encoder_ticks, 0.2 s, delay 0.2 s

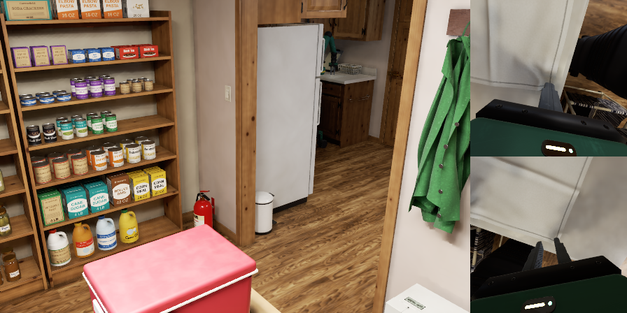R joints -8 24 5 124 -4 32 -19, 408 -121 70, 0 0 -100, 57 -82 0, 28. L joints 5 30 20 126 -23 27 -57, 400 126 33, 0 0 -100, -100 0 0, 0. Torso joints 706. Base. Camera -3792 -3944 944, 53 77 -34, 82 -57 -1
1961,2320,2108,3458,2003,2414,1833,28,2110,2393,2274,3483,1784,2351,1396,0,706,0,0,2048

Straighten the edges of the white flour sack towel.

1987,2325,2148,3458,1973,2414,1710,28,2087,2404,2267,3478,1780,2345,1417,3,706,0,0,2048
